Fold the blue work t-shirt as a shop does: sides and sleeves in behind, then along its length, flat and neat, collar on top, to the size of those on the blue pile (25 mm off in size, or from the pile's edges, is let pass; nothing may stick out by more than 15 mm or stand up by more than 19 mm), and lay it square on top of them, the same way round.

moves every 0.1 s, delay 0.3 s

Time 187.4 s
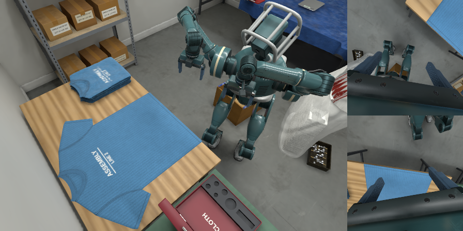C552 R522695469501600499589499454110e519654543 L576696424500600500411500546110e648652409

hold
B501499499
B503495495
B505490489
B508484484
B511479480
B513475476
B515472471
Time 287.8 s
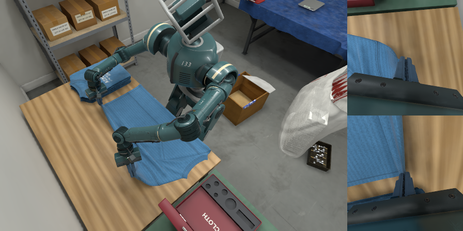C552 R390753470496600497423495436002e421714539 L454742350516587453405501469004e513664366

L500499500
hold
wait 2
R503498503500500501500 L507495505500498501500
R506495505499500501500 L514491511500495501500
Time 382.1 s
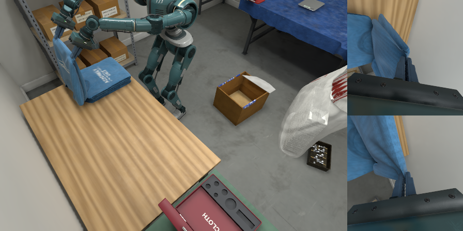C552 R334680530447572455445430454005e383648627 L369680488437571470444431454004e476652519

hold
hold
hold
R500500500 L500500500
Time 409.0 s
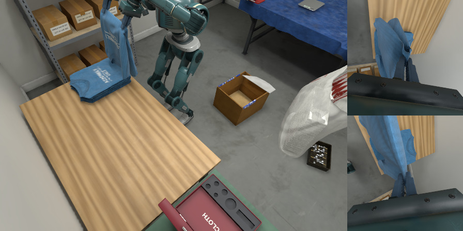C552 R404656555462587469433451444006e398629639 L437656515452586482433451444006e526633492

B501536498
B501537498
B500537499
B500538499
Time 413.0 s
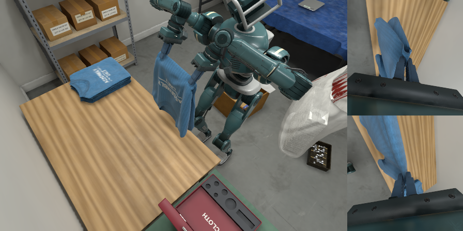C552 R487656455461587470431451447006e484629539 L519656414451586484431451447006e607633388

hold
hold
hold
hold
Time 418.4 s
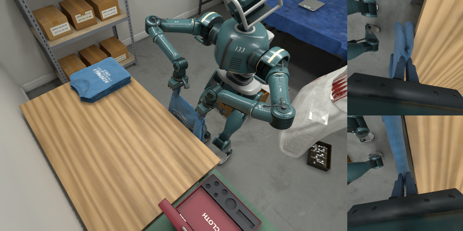C552 R505735468492599493424489436006e473662536 L538735429481598506424489436006e605665379

R498501499 B545501500
B554501500
B558501499
B558501499
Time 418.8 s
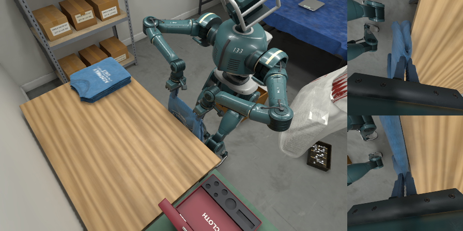C552 R500735464492599493424490436006e468662531 L533735425480598506424489436006e599665375

B554501500
B546501500
B533501500
B518500500
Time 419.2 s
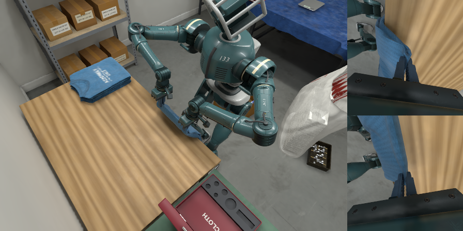C552 R481735448492599493424490436006e449662516 L514735409481598507424489436006e581665359

hold
hold
hold
hold
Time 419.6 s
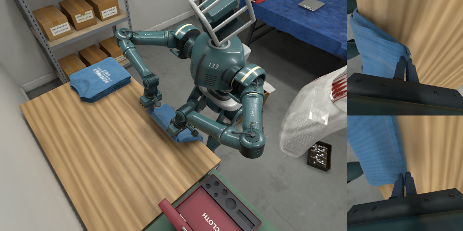C552 R469735438493600494424490436006e437662506 L502735399481598507424490436006e569665349

hold
hold
hold
hold
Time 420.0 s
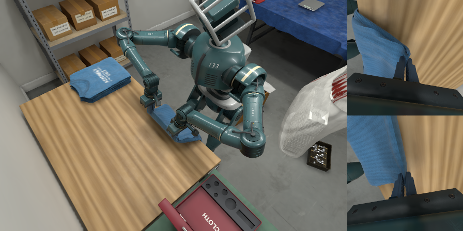C552 R469735439492599493424490436006e438662506 L502735399481598506424489436006e569665349

hold
hold
hold
hold
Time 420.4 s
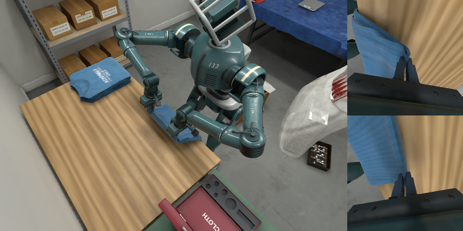C552 R469735439492599493424490436006e438662506 L502735399481598506424489436006e569665349

hold
hold
hold
hold
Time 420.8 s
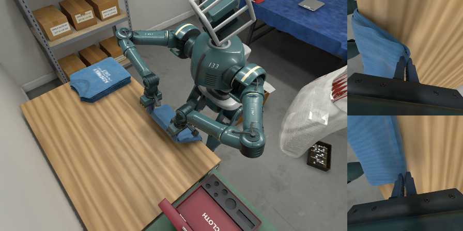C552 R469735439492599493424490436006e437662506 L502735399481598506424489436006e569665349

hold
hold
hold
hold
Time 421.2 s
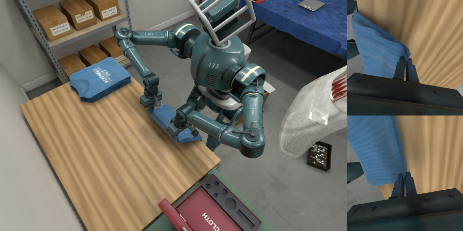C552 R469735439492599493424490436006e437662506 L502735399481598506424489436006e569665349

hold
hold
hold
hold
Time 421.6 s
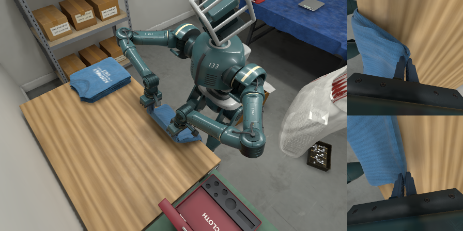C552 R469735439492599493424490436006e437662506 L502735399481598506424489436006e569665349

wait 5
R492504493502500498500 L492504493502500498500
R484508486504500496500 L484508487504500495500
R481510483504500494500 L481510484505500494500
R482509483504500494500 L481509484505500495500
R482508484504500495500 L482509484505500495500
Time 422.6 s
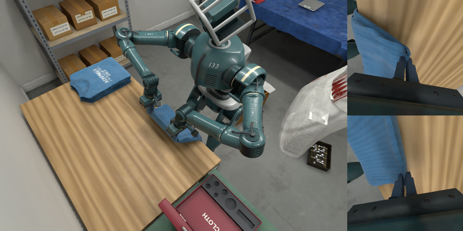C552 R468735438493600494424491436006e437663506 L501735398482598507424490436006e568666349

R482509484505500495500 L482509484504500495500
R481509484505500495500 L481510484504500495500
R481510483504500495500 L481510484504500496500
R482512484503500496500 L483512484504500496500
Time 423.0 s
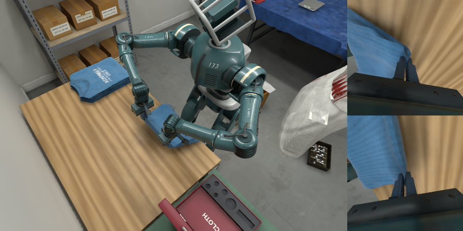C552 R460740431501600501424502436006e438666500 L493740391490598515423502436006e563669351

R483514485503500497500 L483514485503500497500
R483514485502500497500 L483515486502500497500
R482515484502500497500 L482515485502500498500
R482515484502500497500 L482516485502500498500
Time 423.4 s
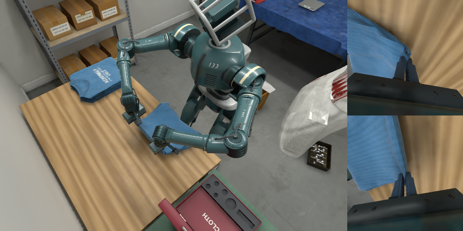C552 R452744424509599507424512436006e440671493 L485744384497598521424512436006e556673353

R483515485502500498500 L483515485502499497500
R485513487501500499500 L486514487
R487512488 L488512489
R488512489 L488512490
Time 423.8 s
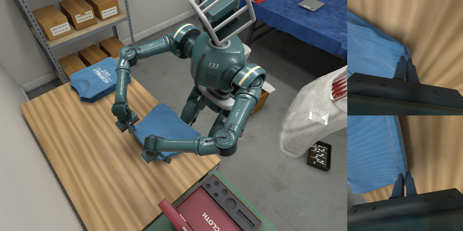C552 R444751417514598511425518437006e443676484 L477751378501597524424517437006e548679358

R488511490 L488511491
R492507494 L493507494500500500500
hold
hold
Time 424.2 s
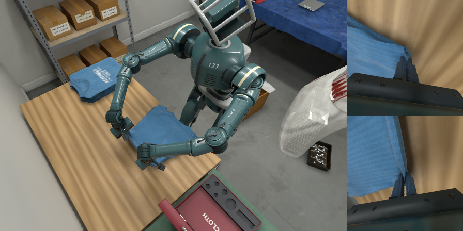C552 R438756412515598512425519437006e447681476 L471756373503597525425519437006e541683363

L500500500
hold
R500500500500500500512 L500500500500500500512
L499501500
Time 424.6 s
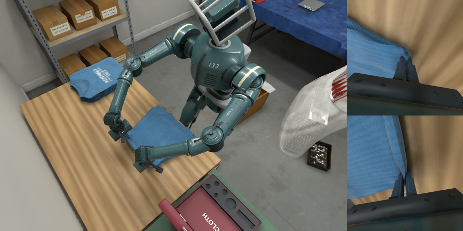C552 R436758411514598512425519437006e449682473 L469758371503597525425519437006e539684365

R499500499501500500515 L499501499500500500516
R498499498500500500500 L498500499
R498498498499500501509 L498498499499500501510
R498493498498501503500 L498493498498500503500
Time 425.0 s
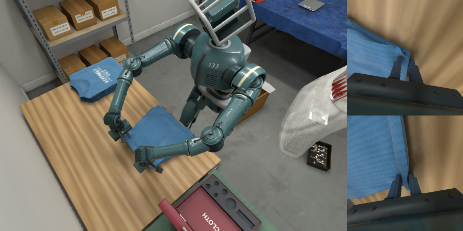C552 R436758411514598512425519437023e449682473 L469758371503597525425519437022e539684365

R497488498497500504506 L497488497497500504505
R497482498495500505500 L497481497496500505500
R497477499494500506500 L498477498494500506500
R499471503494500507500 L502471498493500508500e518476485
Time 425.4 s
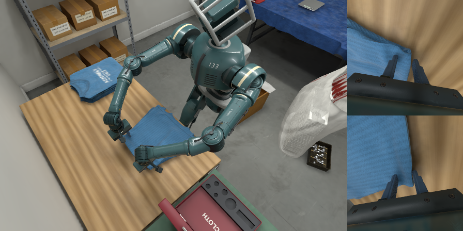C552 R435756410512599510424516437040e449681473 L468756370500597523424515436041e539684365

R502468508493500508500 L508468500493500509500
R506469516492500509500 L516468502492500509500
R510472524492500509500e487472538 L524471506492500508500
R515477532493500508500e489476544 L532476510493500508500
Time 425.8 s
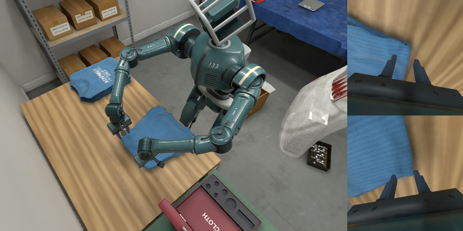C552 R434745410502600502423503436042e444674480 L468746370490598514424502436042e545676360

R519482537493500508500 L539481512493501508500
R520488540494500508500 L542487513493501508500
R520493540494500507500 L542493513494500507500
R520497540495500506500 L542498513495500506500
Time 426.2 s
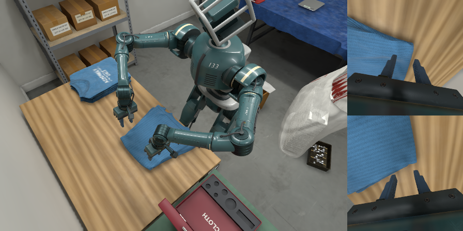C552 R439734421488599490424484437042e439663497 L480734373477597503425485436042e560666352

R519501539496500505500 L540500513495500505500
R517504535497500504500 L536503512496500504500
R514505528498500503500 L530505510497500503500
R509504516499500502500 L517504505
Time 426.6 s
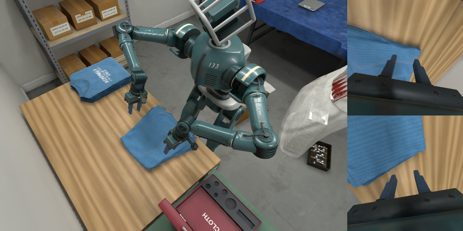C552 R448731438478596481427471439042e437660517 L498731378466594495427471439042e579664348

L506502502
hold
hold
hold
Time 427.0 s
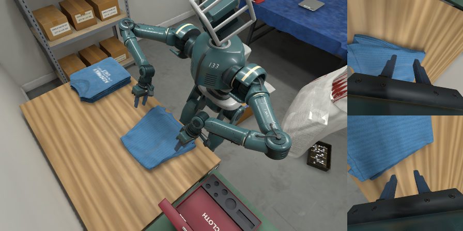C552 R453732448474594478428465440042e438662527 L508732382462592491428465440042e591666347

hold
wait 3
B495500500
B484499501
B469497503
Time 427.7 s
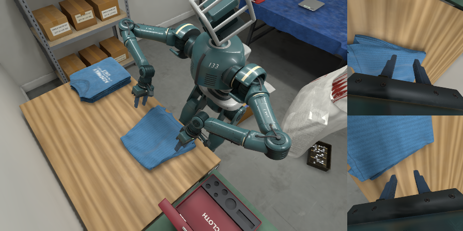C552 R453732448474594478428466440042e438662527 L508732382463593492428466440042e591666347

R502499502 B456496504
B448495505
B447495505
B453496504
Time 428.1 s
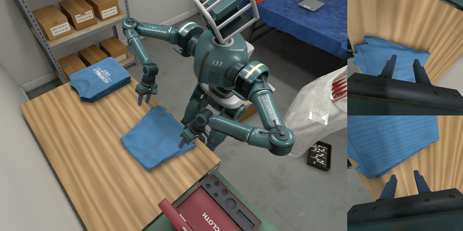C552 R459733453474594478428466439042e443662531 L515733388463593492428466439042e596666352

B464497503
B479498502
hold
hold
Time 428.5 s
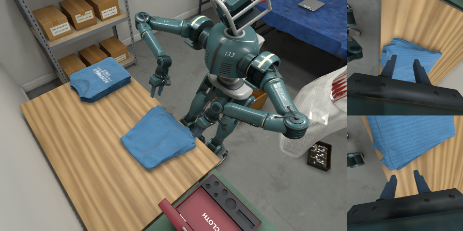C552 R476732468474594477429466438042e458662545 L532732403463592491429466438042e613666368

hold
hold
hold
hold
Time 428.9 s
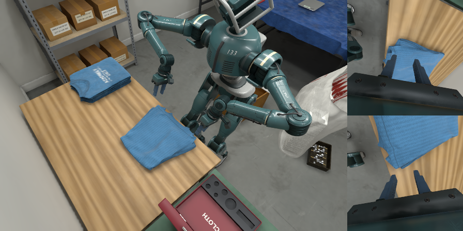C552 R478733469474594478429466438042e462662548 L535733404463593491429466438042e618666372

hold
R501509501500500500524 L499509506498499499524
R503518503 L498518512497499497500
R503523503500501500500 L497523514496499496500
R503522503 L497522514496499497500
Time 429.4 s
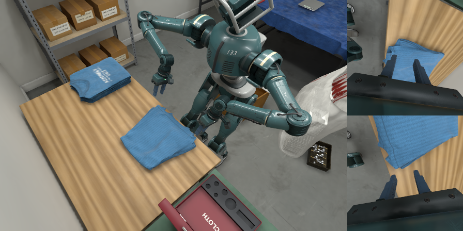C552 R478732469474594478429466438042e461662548 L535732405463593491429466438042e617666372

R503521503 L497522514496499497500
R503521503500501500500 L497522514496498496500
R503522503 L497522514496498496500
R502522502 L498521513496499497500
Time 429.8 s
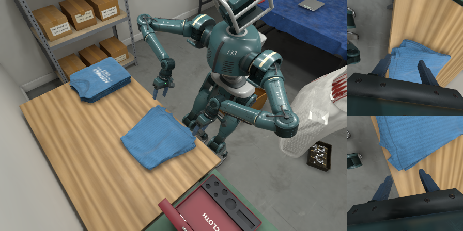C552 R479741471474594478429466439066e461667547 L534741410468593485429466439066e606670372

R501520501e500508496 L499520508e482508504
R501519501e500507495 L499519503e491508503
R501518500 L500518500
R500518500 L500518500
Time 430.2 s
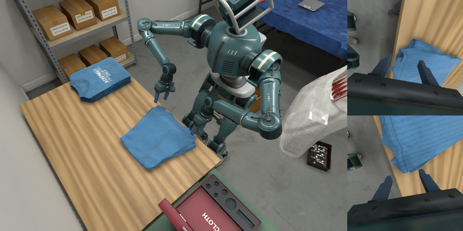C552 R480751472474594478428466439066e461672546 L533751416473594479428466440066e594676374

R499519500 L500518500
R500518499 L500516500
R500511499 L500510500
hold
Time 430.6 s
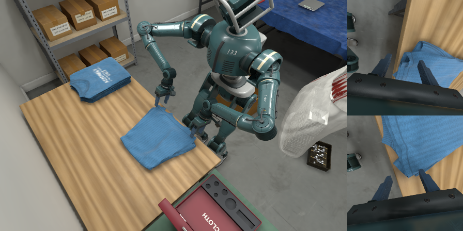C552 R481759472474594478428466439066e461676544 L533759416474594478428466440066e591680375

hold
hold
hold
hold
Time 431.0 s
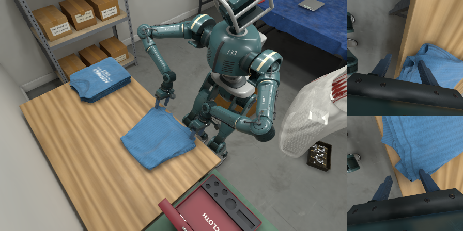C552 R481764472474594478428466439066e461679542 L533763416473594478428466440066e591682375

R499500500
R499500500500501500500
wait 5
L500501500
R500501500
L500502500
R500501500
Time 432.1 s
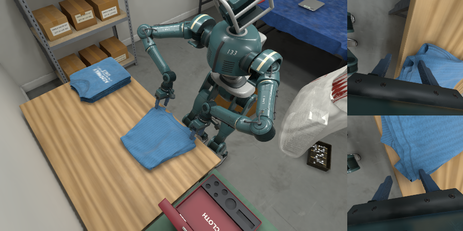C552 R480764472474594479428466440066e461679542 L533763416473594478428466440066e591682375

R500501500
L500501500
R500501500
L500501500
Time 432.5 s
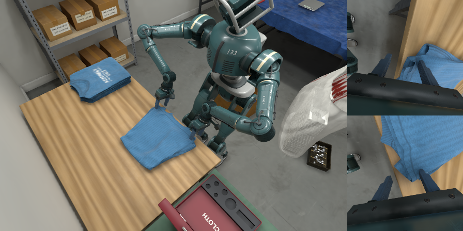C552 R480764472474594479428466440066e461679542 L533764416473594478428466440066e591683375

R500501500
L500501500
hold
hold
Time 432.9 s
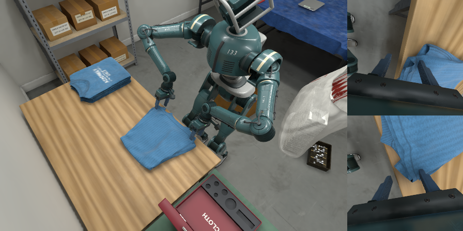C552 R480764472474594479428466440066e461679542 L533764416473594478428466440066e591683375

hold
R500502500 L499501500500499499500
R501503500499499499500 L499503500
R501503500
L500501500
